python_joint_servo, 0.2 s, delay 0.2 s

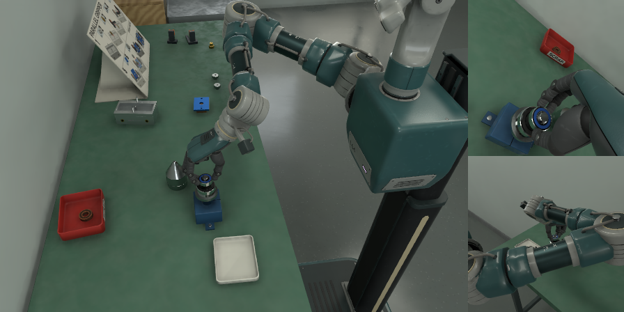R joints 105 40 -100 129 60 -83 93, 466 -38 135, 0 0 -100, 100 0 0, 28, tips 14 24 124, 24 68 126, 7 68 126, -10 43 56, -22 42 51. Torso joints 655. Base. Camera 474 609 821, -9 -72 -69, -99 13 -1
arm.servo_j([1.824, 0.691, -1.752, 2.254, 1.053, -1.443, 1.623])
arm.gripper.move(0.028)
arm.move_thumb(0.014, 0.024, 0.124)
arm.move_index(0.024, 0.068, 0.126)
arm.move_middle(0.007, 0.068, 0.126)
arm.move_ring(-0.010, 0.043, 0.056)
arm.move_little(-0.022, 0.042, 0.051)
torso.move(0.655)
base.move(0.000, 0.000, 0.000)

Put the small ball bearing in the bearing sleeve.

arm.servo_j([1.820, 0.691, -1.755, 2.256, 1.051, -1.442, 1.625])
arm.gripper.move(0.038)
arm.move_thumb(0.015, 0.018, 0.124)
arm.move_index(0.024, 0.074, 0.126)
arm.move_middle(0.007, 0.074, 0.126)
arm.move_ring(-0.010, 0.042, 0.056)
arm.move_little(-0.022, 0.041, 0.052)
